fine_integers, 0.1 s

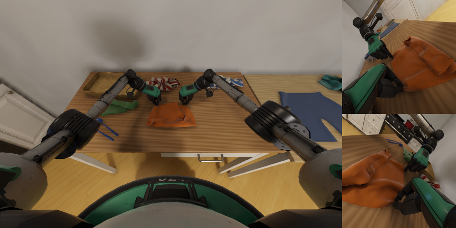R 559 -80 837, -1 8 -100, 0 100 8, 0, tips 14 36 125, 18 48 125, 6 45 63, -10 43 56, -22 42 51. L 555 89 837, 0 -8 -100, 0 100 -8, 0, tips 12 -42 125, 17 -50 125, 6 -45 63, -11 -42 56, -22 -42 51. Base. Head 0 52. Camera 95 0 1376, 58 0 -82, 0 -100 0
55909,-8035,83661,19,-31337,-1264,0,1442,3563,12511,1780,4773,12457,616,4491,6263,-988,4264,5590,-2173,4172,5070,55496,8917,83695,-67,-31390,1244,0,1212,-4203,12481,1681,-4989,12517,606,-4487,6299,-1052,-4245,5608,-2192,-4174,5109,0,0,0,-11,9062

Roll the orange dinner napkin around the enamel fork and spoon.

55780,-8149,84340,13,-31334,-1270,3,1644,5670,11745,2030,3001,11624,617,4418,6320,-1023,4233,5597,-2135,4173,5060,55309,9017,84582,-67,-31386,1242,0,1639,-6154,11788,2089,-3048,11634,607,-4489,6288,-1074,-4271,5571,-2152,-4173,5115,1,-2,1,4,9052
